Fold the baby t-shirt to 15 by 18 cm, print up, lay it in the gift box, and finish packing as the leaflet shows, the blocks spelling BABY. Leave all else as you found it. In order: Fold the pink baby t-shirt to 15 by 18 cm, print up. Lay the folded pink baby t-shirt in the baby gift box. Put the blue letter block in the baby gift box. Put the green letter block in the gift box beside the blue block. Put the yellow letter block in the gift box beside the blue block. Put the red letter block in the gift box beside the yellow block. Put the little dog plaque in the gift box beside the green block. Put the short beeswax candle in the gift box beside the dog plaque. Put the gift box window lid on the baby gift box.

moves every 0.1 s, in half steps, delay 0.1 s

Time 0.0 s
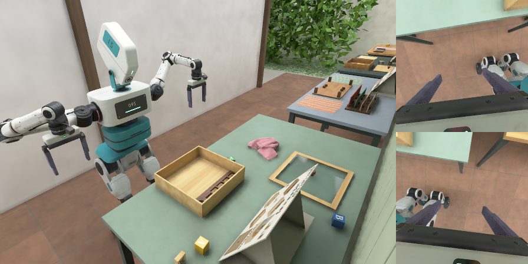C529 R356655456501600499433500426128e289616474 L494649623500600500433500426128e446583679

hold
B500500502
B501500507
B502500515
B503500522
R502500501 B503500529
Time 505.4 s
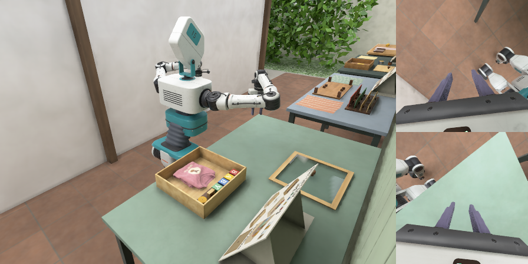C529 R597666609501600501600499506044e593611534 L497669711500600499524499403060e424610721

hold
R508500479500500500506
R516502457
R523502436
R528502420
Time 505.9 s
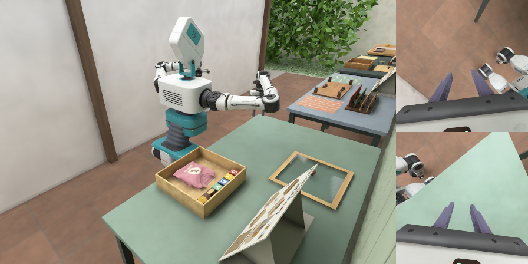C529 R600666600500600501600499506050e590614526 L497669711500600499524499403060e424610721

R530500413500502500500
R530500411
R532502413
R534506414
R532504413
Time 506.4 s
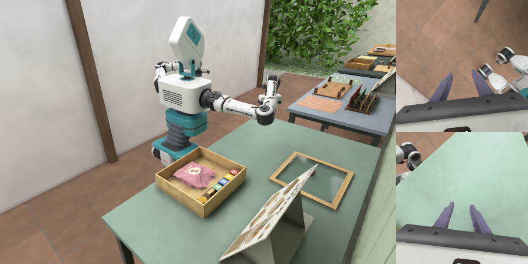C529 R609666576500600502600500506050e578623510 L497669711500600499524499403060e424610721

R528504412498502499500e461528467
R530504413e463524469
R532504413e461506469
R532508411e459490468
R534510412498502499500e462478471
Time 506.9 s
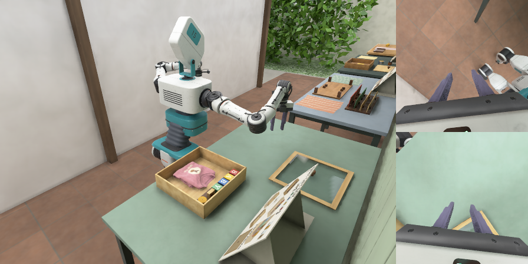C529 R617668551500600502600500505050e566626500 L497669711500600499524499403060e424610721

R534506414e464472474
R534504414e468468481 Le500500500
R532502411e473460486
R532500411e482466491
R534500414501502498500
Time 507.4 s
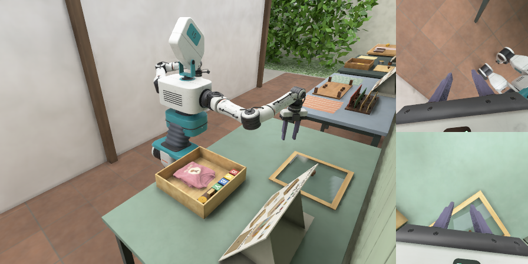C529 R626669526500600501600500504050e558617495 L497669711500600499524499403060e424610721

R532506413
R532514413
R532520413
R533528416
R534532420
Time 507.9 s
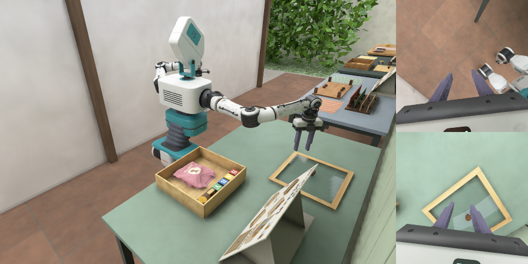C529 R635673502500600502600500503050e560616496 L497669711500600499524499403060e424610721

R534532420
R531530421
R527524437
R520516458
R512508480
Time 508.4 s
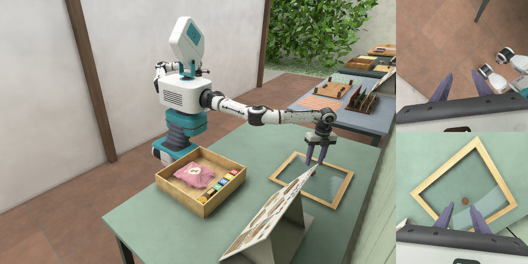C529 R642680483500600502600500503050e569617502 L497669711500600499524499403060e424610721

R505504495
hold
hold
R501506504498500499496
R504514509
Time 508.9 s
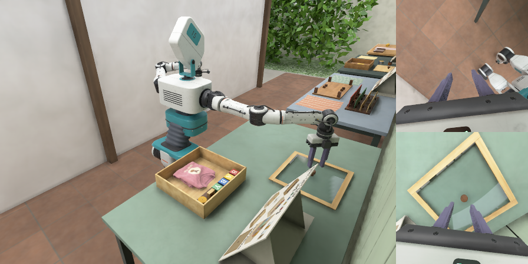C529 R643681483500600501600500503050e569618502 L497669711500600499524499403060e424610721

R507524514
R506532518500500500490
R505534514
R502534507
R501536504
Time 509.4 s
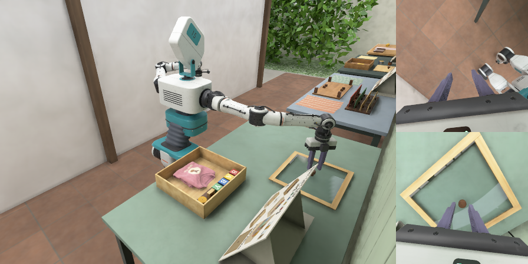C529 R644690486500600501600500503040e570619503 L497669711500600499524499403060e424610721

R499536502
R500530500
R501520498
R501510498
hold
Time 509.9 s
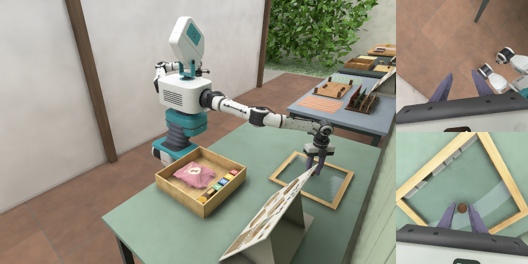C529 R644697486500600501600500503040e570620503 L497669711500600499524499403060e424610721

hold
R500500500500500500460
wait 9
R498500499
hold
hold
R499486498
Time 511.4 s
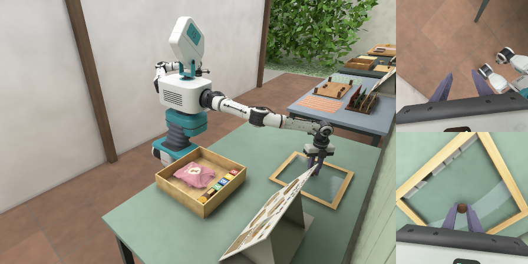C529 R644697486500600501600500503027e570620503 L497669711500600499524499403060e424610721

R498470499
R498456506
R496448514
R488442522500498500500
R480442528500496500500e472494482
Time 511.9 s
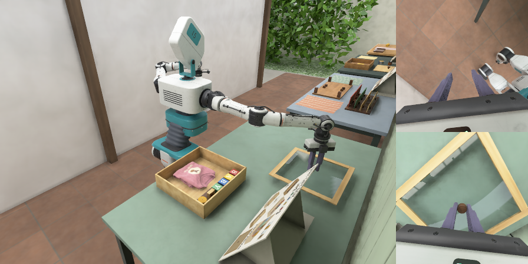C529 R643687488500600500600500504027e567617501 L497669711500600499524499403060e424610721

R477450533501496498500e472496480
R477460539502496501500e477500486
R475468545502494501500e476496487
R474474551502492501500e475494487
R470478552502492501500e476498487
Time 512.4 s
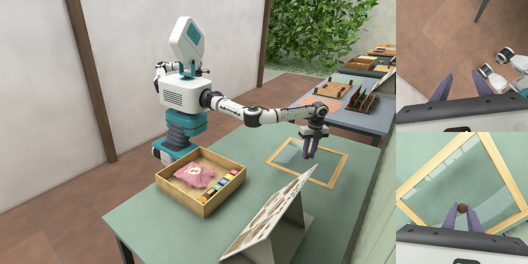C529 R637676498501600500600499508027e560617496 L497669711500600499524499403060e424610721

R471480554502492501500e482498491
R471482554501492502500e488502493
R473480555499492502500
R473482555500492500500
R469484554502494501500
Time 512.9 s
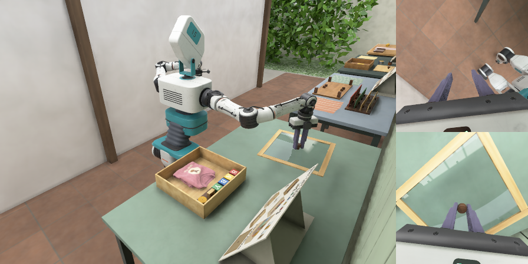C529 R629671514501600500599499516027e556616494 L497669711500600499524499403060e424609721

R471484554502494501500
R473488555502492501500e498482501
R473492555502492501500
R473494555502492501500
R473496555502492501500
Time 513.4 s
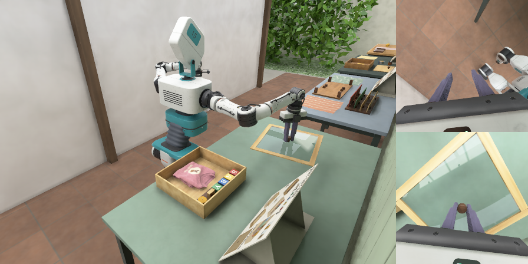C529 R621668529501600501598499522027e554614494 L497669711500600499524499403060e424610721

R470498556499492502500
R468498558499492502500
R468498558502492501500
R470498556502494501500
R470496556500494500500
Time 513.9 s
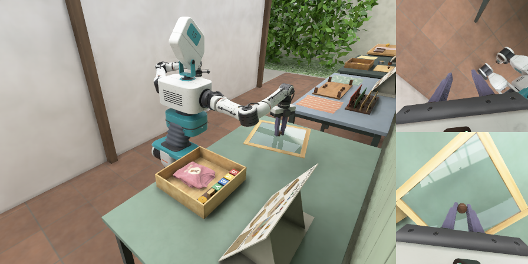C529 R612668545501600501596499529027e556614495 L497669711500600499524499403060e424610721

R470498556500492500500
R471498554502492501500
R471498554502492501500e525510513
R472498557500492500500e533514517
R472496557499492502500
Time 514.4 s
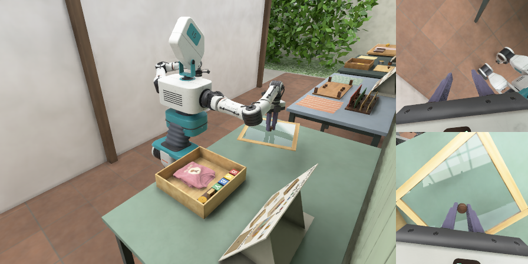C529 R604668560501600501593499535027e564616499 L497669711500600499524499403060e424610721

R471496554501492502500
R469498554502492501500
R468498556500492500500
R471498554500492500500
R473496553502492501500
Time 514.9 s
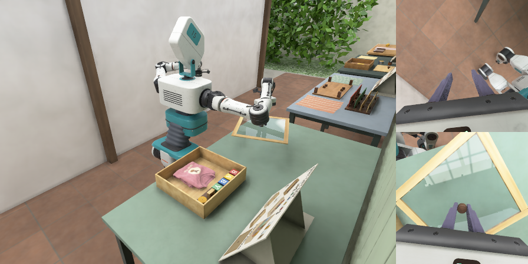C529 R596668576501600500591499542027e574617506 L497669711500600499524499403060e424610721

R476496541
R482496528500496500500
R490498514
R497498505
hold
